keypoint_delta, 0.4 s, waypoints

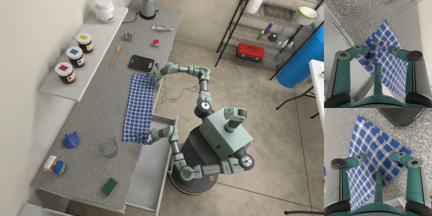R 41 1406 1111, -66 75 5, 74 67 -5, 63, tips 0 -38 146, 35 21 148, -33 22 148. L 16 1374 554, -74 67 10, -66 -74 10, 53, tips 0 35 147, 30 -17 146, -30 -17 147. Camera 2348, 9 86 50, 99 -10 0

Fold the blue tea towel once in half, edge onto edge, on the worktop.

R500470499504503501497497502t500500500i498498499m501498499 L500500501503504499497497499t500500500i500500500m500500500
